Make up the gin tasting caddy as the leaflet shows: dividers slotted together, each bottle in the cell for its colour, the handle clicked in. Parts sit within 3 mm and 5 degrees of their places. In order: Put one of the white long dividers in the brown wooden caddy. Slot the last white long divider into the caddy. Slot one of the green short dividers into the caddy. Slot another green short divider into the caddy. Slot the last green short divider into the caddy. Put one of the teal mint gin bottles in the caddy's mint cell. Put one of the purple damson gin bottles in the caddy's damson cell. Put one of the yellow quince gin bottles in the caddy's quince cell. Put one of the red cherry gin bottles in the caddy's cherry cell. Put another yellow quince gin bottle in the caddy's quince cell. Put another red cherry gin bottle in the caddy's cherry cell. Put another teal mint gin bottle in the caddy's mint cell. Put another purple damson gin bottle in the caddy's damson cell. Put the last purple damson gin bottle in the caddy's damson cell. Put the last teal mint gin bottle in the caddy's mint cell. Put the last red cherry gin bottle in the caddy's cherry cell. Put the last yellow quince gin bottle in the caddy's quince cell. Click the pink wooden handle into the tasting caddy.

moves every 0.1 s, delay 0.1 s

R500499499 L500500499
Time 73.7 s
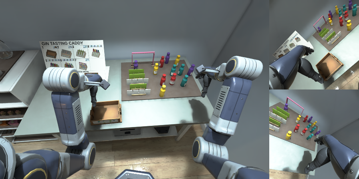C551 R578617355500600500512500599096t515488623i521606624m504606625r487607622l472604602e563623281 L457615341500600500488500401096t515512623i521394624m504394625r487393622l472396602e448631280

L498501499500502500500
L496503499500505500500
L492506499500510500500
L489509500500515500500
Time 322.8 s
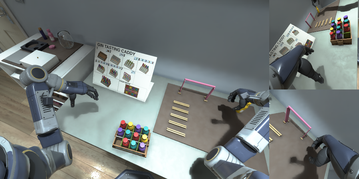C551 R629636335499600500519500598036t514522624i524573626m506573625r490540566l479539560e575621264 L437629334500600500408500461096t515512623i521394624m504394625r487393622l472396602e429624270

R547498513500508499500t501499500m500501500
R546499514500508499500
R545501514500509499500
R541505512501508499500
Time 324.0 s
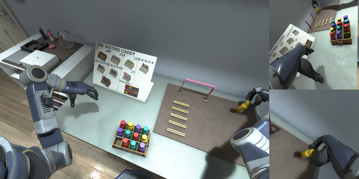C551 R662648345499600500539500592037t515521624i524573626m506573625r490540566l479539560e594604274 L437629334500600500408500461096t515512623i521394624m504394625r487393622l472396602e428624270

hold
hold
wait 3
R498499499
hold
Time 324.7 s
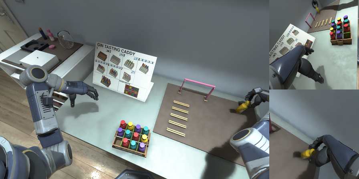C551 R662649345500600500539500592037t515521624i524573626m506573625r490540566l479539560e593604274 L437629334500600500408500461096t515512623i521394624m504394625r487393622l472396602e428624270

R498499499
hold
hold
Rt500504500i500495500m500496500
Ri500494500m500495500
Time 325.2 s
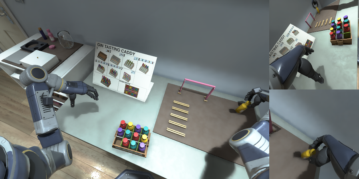C551 R662649345500600500539500592037t515521624i524573626m506573625r490540566l479539560e593605274 L437629334500600500408500461096t515512623i521394624m504394625r487393622l472396602e428624270

Rt500504500i500494500m500495500
Rt500504500i500494500m500495500
Ri500494500m500495500
Rt499503500i500494500m500495500
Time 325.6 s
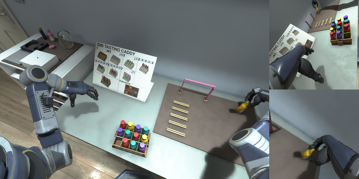C551 R662649345500600500539500592025t516526624i524565626m506567625r490540566l479539560e593605274 L437629334500600500408500461096t515512623i521394624m504394625r487393622l472396602e428624270

Rt499504500i500494500m500495500
Ri500494500m500495500
Rt500499500i500498499m500495500
Rm500495500
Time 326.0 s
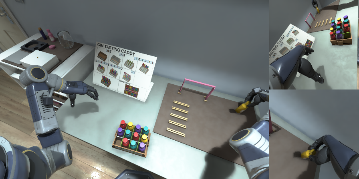C551 R662648345500600500539500592018t514528625i524559626m506561625r490540566l479539560e593605274 L437629334500600500408500461096t515512623i521394624m504394625r487393622l472396602e428624270

Rt501504499i499496499m500499499
Rt501511498i499495499m500499499r500501498l500501499
Ri499494499r500500497l500500497
R499498499
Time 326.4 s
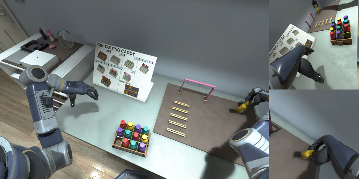C551 R662648345500600500539500592017t515528624i524558626m507560625r490540565l479539559e593605274 L437629334500600500408500461096t515512623i521394624m504394625r487393622l472396602e428624270

R499493499m500497499r500500497l501500497
R499485499i499493498r500500497l501501498
R499473499l501501498
R499465499r500500497l500500498
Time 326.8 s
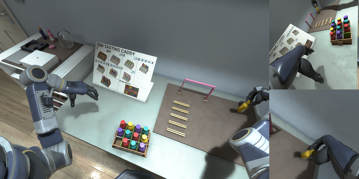C551 R662644345500600500539500592016t514529624i525558626m507560625r490540561l479540555e593605274 L437629334500600500408500461096t515512623i521394624m504394625r487393622l472396602e428624270

R499462499t502510498i498493498l500500498
R499463500t502511497m499496498r500501497l500500498
R499463500l500501498
R497464498r500501498
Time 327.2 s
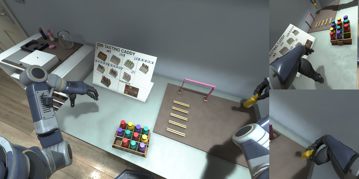C551 R662629345500600500539500592016t514529624i524558626m506560625r490541558l479540553e595601276 L437629334500600500408500461096t515512623i521394624m504394625r487393622l472396602e428624270

R483472494500497500500i498492497r500501498l500501499
R467480491500494500500
R456490489500493500500
R452495488500492500500m500497499r499501499l500501499
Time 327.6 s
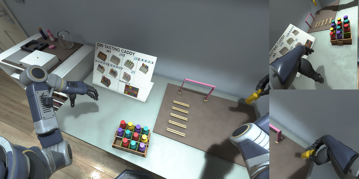C551 R652618342500600501534499594015t514529624i524558626m506560625r490542557l479541552e593602277 L437629334500600500408500461096t515512623i521394624m504394625r487393622l472396602e428624270

R451499486499491501500
R452501485499491501500
R452501485500492501500
R451500485500492501500
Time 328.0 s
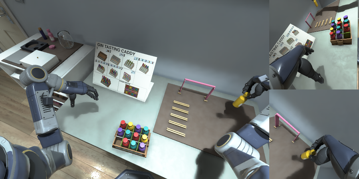C551 R632618337501600500522500598015t514529624i524558626m506560625r490542556l478542551e584612273 L437629334500600500408500461096t515512623i521394624m504394625r487393622l472396602e429624270

R451499485499491501500
R452500485499491500500
R453500485499491500500
R453500485499492501500
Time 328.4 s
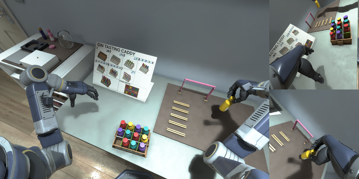C551 R611618331501600500510500600015t514529624i524558626m506560625r490542556l478542551e575620267 L437629334500600500408500461096t515512623i521394624m504394625r487393622l472396602e429624270

R452500486500492501500
R451501487500491501500
R451500487499491501500
R450499487499492500500
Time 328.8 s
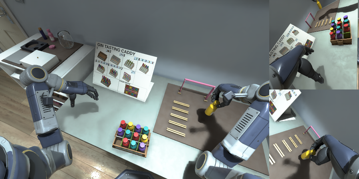C551 R590618325501600500497500600015t514529624i524558626m506560625r490542556l478542551e567625260 L437629334500600500408500461096t515512623i521394624m504394625r487393622l472396602e429624270

R450499487500492500500
R452499487500491501500
R453498488499491501500
R453498488499492501500
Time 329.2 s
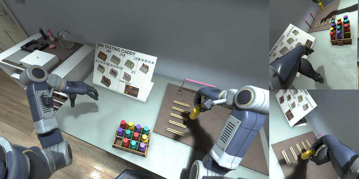C551 R569618320501600500485500599015t514529624i524558626m506560625r490542556l478542551e561628254 L437629334500600500408500461096t515512623i521394624m504394625r487393622l472396602e429624270

R453500487500492500500
R452501487500492500500
R451500486500492501500t502510498i498491497r500501500
R452500485500492501500
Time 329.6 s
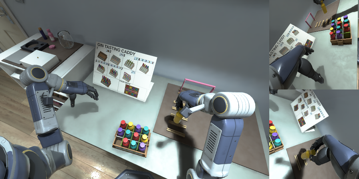C551 R547618314501600499473501596015t514529624i524558626m506560625r490542556l478542551e557630249 L437629334500600500408500461096t515512623i521394624m504394625r487393622l472396602e429624270

R453500485500491500500
R454500486500491500500
R453500486499492500500
R452500486499492501500
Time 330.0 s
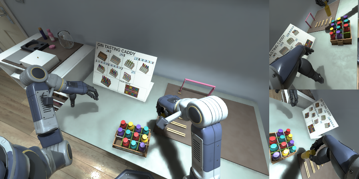C551 R527618308501600499461501592015t514529624i524558626m506560625r490543556l478542551e554630247 L437629334500600500408500461096t515512623i521394624m504394625r487393622l472396602e429624271

R451500486500492501500
R451499486500492500500
R452499486500491500500
R453498485500491501500m500498500
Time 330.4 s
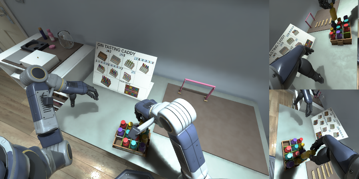C551 R505618303502600499450502586015t514529624i524558626m506560625r490543556l478542551e551629251 L437629334500600500408500461096t515512623i521394624m504394625r487393622l472396602e429624271

R453498485500492501500
R454500486500492501500
R462506489500493501500
R473512492500495500500
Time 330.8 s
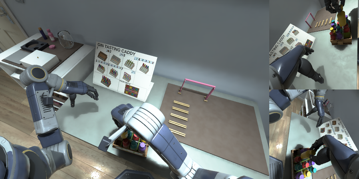C551 R485618297502600499439502579015t514529624i524558626m506560626r490543556l478542551e545627258 L437629334500600500408500461096t515512623i521394624m504394625r487393622l472396602e429624271

R486517495
R496519497
R500519498500500501500
R501515499
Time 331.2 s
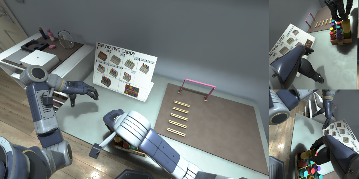C551 R479626295502600499437502577015t514529624i524558626m506560626r490543556l478542551e545628255 L437629334500600500408500461096t515512623i521394624m504394625r487393622l472396602e429624271

R501508500
R501502499
R501500499
hold
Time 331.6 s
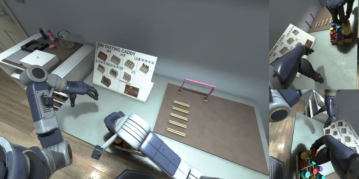C551 R479630296502600499437502577015t514529624i524558626m506560626r490543556l478542551e547629251 L437629334500600500408500461096t515512623i521394624m504394625r487393622l472396602e429624271

hold
hold
R502499498
hold
R502500499
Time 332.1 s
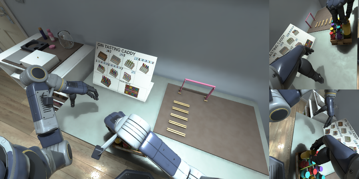C551 R479630295502600499437502577015t514529624i524558626m506560626r490543556l478542551e547629251 L437629334500600500408500461096t515512623i521394624m504394625r487393622l472396602e429624271

hold
hold
hold
R501502499
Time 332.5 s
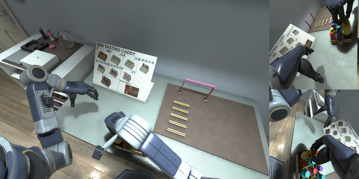C551 R479630295502600499437502577015t514529624i524558626m506560626r490543556l478542551e548629251 L437629334500600500408500461096t515512623i521394624m504394625r487393622l472396602e429624271

R501504498
R501503498
hold
hold
